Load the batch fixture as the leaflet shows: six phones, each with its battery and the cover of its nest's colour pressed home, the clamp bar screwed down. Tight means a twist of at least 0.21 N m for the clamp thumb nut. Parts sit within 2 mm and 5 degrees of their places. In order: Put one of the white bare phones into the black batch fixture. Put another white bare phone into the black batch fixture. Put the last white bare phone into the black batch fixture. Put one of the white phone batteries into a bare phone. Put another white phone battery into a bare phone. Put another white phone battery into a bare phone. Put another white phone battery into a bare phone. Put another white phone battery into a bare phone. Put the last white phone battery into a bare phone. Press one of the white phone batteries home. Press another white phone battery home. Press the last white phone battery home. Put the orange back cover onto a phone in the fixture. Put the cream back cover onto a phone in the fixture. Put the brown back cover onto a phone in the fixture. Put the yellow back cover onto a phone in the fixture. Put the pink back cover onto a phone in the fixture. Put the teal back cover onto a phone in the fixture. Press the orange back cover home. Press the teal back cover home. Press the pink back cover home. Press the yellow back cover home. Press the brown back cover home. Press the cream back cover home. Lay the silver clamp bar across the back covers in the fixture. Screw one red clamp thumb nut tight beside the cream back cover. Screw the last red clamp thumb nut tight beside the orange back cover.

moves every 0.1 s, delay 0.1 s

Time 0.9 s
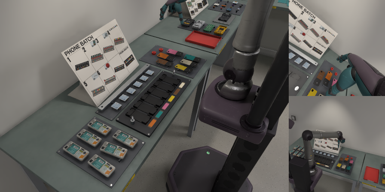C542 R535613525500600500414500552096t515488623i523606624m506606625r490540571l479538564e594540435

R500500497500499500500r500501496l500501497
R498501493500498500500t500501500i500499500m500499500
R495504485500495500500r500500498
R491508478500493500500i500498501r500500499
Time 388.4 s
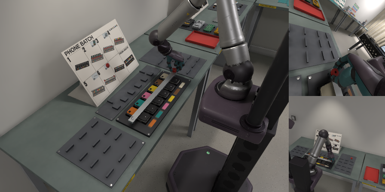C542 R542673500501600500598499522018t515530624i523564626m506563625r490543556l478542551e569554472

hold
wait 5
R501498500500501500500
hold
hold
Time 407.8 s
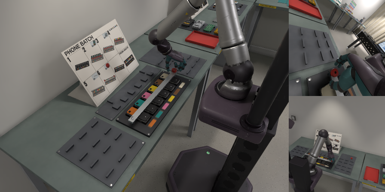C542 R542673500501600500598499520051t515514624i524579625m506579625r490540566l479539560e568554472

R500498499500470500500
R500498499500463500500
R500498499500457500500
R501498499500455500500
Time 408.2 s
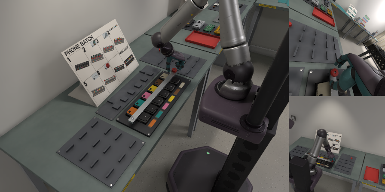C542 R542672500501600500585500552051t515514624i524579625m506579625r490540566l479539560e570552468

R501498500500454500500
R501498500500454500500
R500498500500454501500
R501499500500454501500
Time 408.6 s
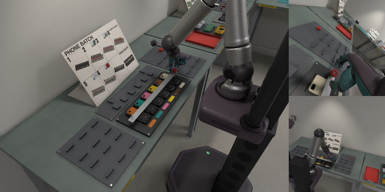C542 R542672500501600500548500588051t515514624i524579625m506579625r490540566l479539560e576547461

R501499500500454501500
R501499500500455500500
R501499499500455500500
R501500499500455500500e522495489
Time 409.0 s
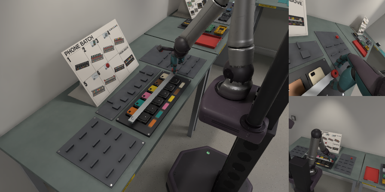C542 R542672501501600500497500600051t515514624i524579625m506579625r490540566l479539560e583544455

R502500499500456500500e524498498
R502500499500459500500
R502500499500463501500
R502500499500465501500
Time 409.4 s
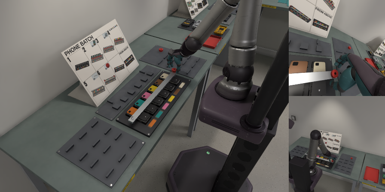C542 R542672500501600501450500587051t515514624i524579625m506579625r490540566l479539560e590543453

R502500499499467501500
R501499500500466500500
R501499500500462500500
R500498501500458501500
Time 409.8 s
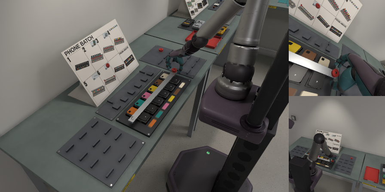C542 R542672500501600500421501562051t515514624i524579625m506579625r490540566l479539560e603545460

R501498502500455501500
R501498503501455502500e566545542
R501499502501454501500
R501500501500454501500
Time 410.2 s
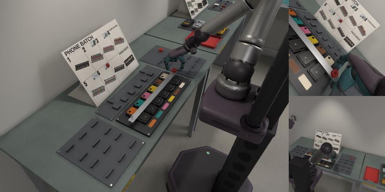C542 R542672500501600501401500516051t515514624i524579625m506579625r490540566l479539560e625556474

R500500500499454500500
R500500501499455500500
R500500500500455500500
R500500499500454500500
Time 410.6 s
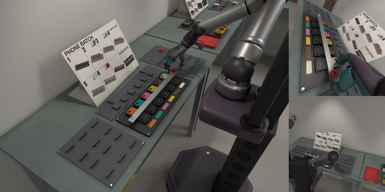C542 R542672500500600501407500464051t515514624i524579625m506579625r490540566l479539560e636571486

R501500498500454500500
R500500498499454500500
R500500498499454500500
R500500498500454499500
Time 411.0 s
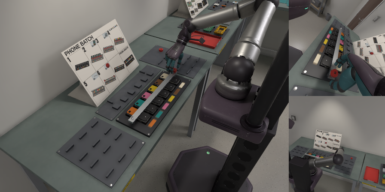C542 R542672500499600500437500422051t515514624i524579625m506579625r490540566l479539560e634583497

R500500499500454499500
R500499499500454499500
R500499500500455499500
R500499500500455500500
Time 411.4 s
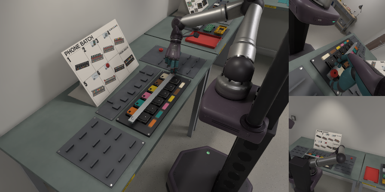C542 R542672500499600500485500401051t515514624i524579625m506579625r490540566l479539560e624589506

R500500500500455500500e464511515
R500500499500454500500
R500499499500454499500
R500499499501454499500
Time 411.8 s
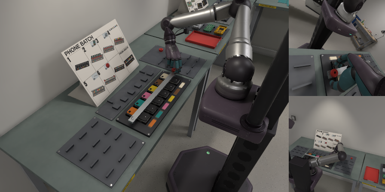C542 R542672500499600499536500407051t515514624i524579625m506579625r490540566l479539560e613593511

R500500499501454499500e470505505
R501501498501456500500t500505500i500495500m500495500
R501501499500460500500
R501501499500466500500t500505500i500495500m500495500
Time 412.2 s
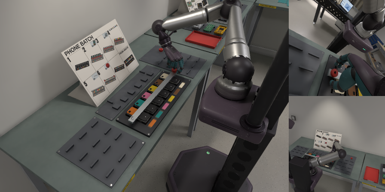C542 R542672500499600499577500436046t515516624i524577626m506576625r490540566l479539560e603595513

R500501499500474499500t500501500i499499500m500499500
R500501499501481499500t501508499i499496499m500496499r500500499l500500499
Rt500500501i500499500m500499500r500500501l500501500
R500501499500495500500t500505500i500496500m500497500r500500499l500500499
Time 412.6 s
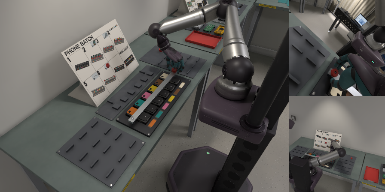C542 R542673500500600499592500462035t515522624i523572625m506572625r490540565l479539559e598594513

Rt500498501i500501501m500502501r500500501l500500501
Rt500499500i500501500
Rm500502500
R501499499
hold
